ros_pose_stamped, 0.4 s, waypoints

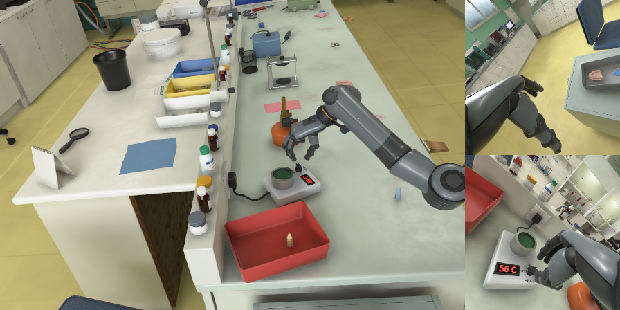R 364 -763 92, 6 -13 -99, 67 -73 14, 25, tips 16 26 123, 25 66 125, 6 70 124, -13 41 62. L 607 -13 260, 0 0 -100, -100 0 0, 96, tips 17 13 122, 29 -106 123, 6 -107 125, -18 -107 121. Camera 1103 -117 792, -50 -66 -56, -73 67 -14
right_pose: {position: {x: 0.3638, y: -0.7631, z: 0.0923}, orientation: {x: 0.929, y: 0.362, z: 0.004, w: 0.073}}
right_gripper: {position: 0.0254}
right_thumb: {thumb_x: 0.0156, thumb_y: 0.0260, thumb_z: 0.1232}
right_index: {index_x: 0.0252, index_y: 0.0659, index_z: 0.1247}
right_middle: {middle_x: 0.0056, middle_y: 0.0698, middle_z: 0.1244}
right_ring: {ring_x: -0.0133, ring_y: 0.0409, ring_z: 0.0618}
left_pose: {position: {x: 0.6067, y: -0.0129, z: 0.2596}, orientation: {x: 0.707, y: -0.707, z: 0.000, w: 0.000}}
left_gripper: {position: 0.0960}
left_thumb: {thumb_x: 0.0168, thumb_y: 0.0126, thumb_z: 0.1220}
left_index: {index_x: 0.0291, index_y: -0.1060, index_z: 0.1235}
left_middle: {middle_x: 0.0056, middle_y: -0.1069, middle_z: 0.1246}
left_ring: {ring_x: -0.0180, ring_y: -0.1070, ring_z: 0.1210}

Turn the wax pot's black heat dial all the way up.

right_pose: {position: {x: 0.3215, y: -0.7551, z: 0.1323}, orientation: {x: 0.929, y: 0.362, z: 0.005, w: 0.072}}
right_gripper: {position: 0.0439}
right_thumb: {thumb_x: 0.0167, thumb_y: 0.0145, thumb_z: 0.1231}
right_index: {index_x: 0.0266, index_y: 0.0782, index_z: 0.1245}
right_middle: {middle_x: 0.0056, middle_y: 0.0815, middle_z: 0.1243}
right_ring: {ring_x: -0.0132, ring_y: 0.0405, ring_z: 0.0663}
left_pose: {position: {x: 0.6065, y: -0.0131, z: 0.2597}, orientation: {x: 0.707, y: -0.707, z: 0.000, w: 0.000}}
